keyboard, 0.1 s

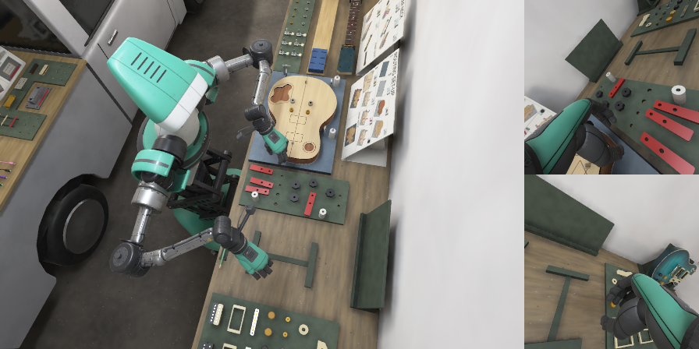R -92 1096 209, 0 100 0, 79 1 -62, 28, tips 15 25 124, 21 68 125, 4 69 125, -12 69 122, -27 71 109. L -37 1193 648, 0 100 0, -73 0 68, 40, tips 15 -19 125, 23 -74 125, 6 -75 126, -10 -40 66, -21 -39 60. Base. Camera 1303, -7 90 43, 100 8 0

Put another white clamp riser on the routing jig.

L> a13 s20 x1
